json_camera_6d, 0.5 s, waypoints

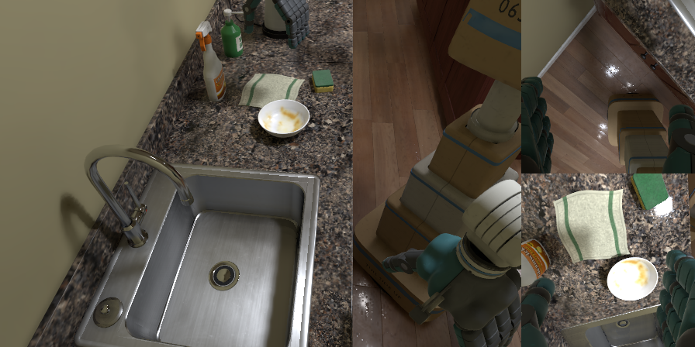R 38 -429 1022, 7 69 72, 88 30 -37, 144, tips 0 -86 181, 43 84 184, 14 84 184, -14 84 184, -43 84 184. L 300 223 582, 8 64 77, -58 -60 56, 156, tips 0 97 180, 43 -93 183, 14 -93 183, -14 -93 183, -43 -93 183. Camera 1650, -8 -64 -77
{"right": {"position": [0.038, -0.429, 1.022], "rotation": [0.476, -0.655, 0.587, 0.877, 0.303, -0.373], "gripper": 0.144, "thumb": [0.000, -0.086, 0.181], "index": [0.043, 0.084, 0.184], "middle": [0.014, 0.084, 0.184], "ring": [-0.014, 0.084, 0.184], "little": [-0.043, 0.084, 0.184]}, "left": {"position": [0.300, 0.223, 0.582], "rotation": [-0.812, 0.489, -0.318, -0.577, -0.597, 0.557], "gripper": 0.156, "thumb": [0.000, 0.097, 0.180], "index": [0.043, -0.093, 0.183], "middle": [0.014, -0.093, 0.183], "ring": [-0.014, -0.093, 0.183], "little": [-0.043, -0.093, 0.183]}}

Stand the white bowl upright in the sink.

{"right": {"position": [0.047, -0.399, 1.042], "rotation": [0.178, -0.673, 0.718, 0.983, 0.087, -0.162], "gripper": 0.121, "thumb": [0.000, -0.073, 0.180], "index": [0.043, 0.070, 0.183], "middle": [0.014, 0.070, 0.183], "ring": [-0.014, 0.070, 0.183], "little": [-0.043, 0.070, 0.183]}, "left": {"position": [0.299, 0.223, 0.582], "rotation": [-0.813, 0.488, -0.319, -0.577, -0.598, 0.556], "gripper": 0.156, "thumb": [0.000, 0.097, 0.180], "index": [0.043, -0.093, 0.183], "middle": [0.014, -0.093, 0.183], "ring": [-0.014, -0.093, 0.183], "little": [-0.043, -0.093, 0.183]}}
